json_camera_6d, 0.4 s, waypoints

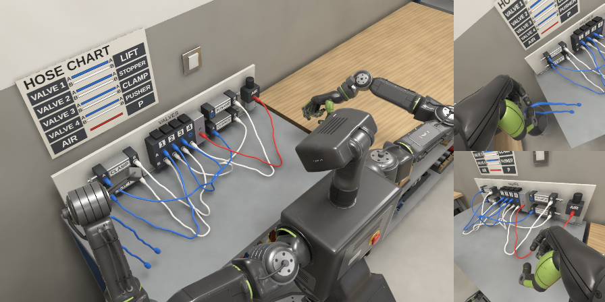R 310 -100 1467, -34 93 13, -84 -36 41, 15, tips 17 26 107, 17 68 108, 6 44 74, -10 41 66, -22 39 60. L -281 161 930, 11 66 74, 67 50 -54, 0, tips 18 -36 107, 19 -52 108, 7 -43 67, -10 -41 60, -21 -40 55. Base. Camera 1147, -4 -71 -70
{"right": {"position": [0.310, -0.100, 1.467], "rotation": [-0.427, -0.035, -0.904, -0.838, -0.361, 0.409], "gripper": 0.015, "thumb": [0.017, 0.026, 0.107], "index": [0.017, 0.068, 0.108], "middle": [0.006, 0.044, 0.074], "ring": [-0.010, 0.041, 0.066], "little": [-0.022, 0.039, 0.060]}, "left": {"position": [-0.281, 0.161, 0.930], "rotation": [0.730, -0.564, 0.386, 0.674, 0.500, -0.544], "gripper": 0.000, "thumb": [0.018, -0.036, 0.107], "index": [0.019, -0.052, 0.108], "middle": [0.007, -0.043, 0.067], "ring": [-0.010, -0.041, 0.060], "little": [-0.021, -0.040, 0.055]}, "base": [0.000, 0.000, 0.000]}

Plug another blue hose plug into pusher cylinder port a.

{"right": {"position": [0.311, -0.100, 1.467], "rotation": [-0.427, -0.035, -0.904, -0.838, -0.361, 0.410], "gripper": 0.015, "thumb": [0.017, 0.026, 0.107], "index": [0.016, 0.068, 0.108], "middle": [0.006, 0.044, 0.074], "ring": [-0.010, 0.040, 0.066], "little": [-0.021, 0.039, 0.060]}, "left": {"position": [-0.281, 0.161, 0.930], "rotation": [0.730, -0.564, 0.386, 0.674, 0.499, -0.545], "gripper": 0.000, "thumb": [0.018, -0.039, 0.105], "index": [0.020, -0.049, 0.107], "middle": [0.006, -0.043, 0.067], "ring": [-0.010, -0.040, 0.061], "little": [-0.021, -0.040, 0.055]}, "base": [0.000, 0.000, -0.001]}
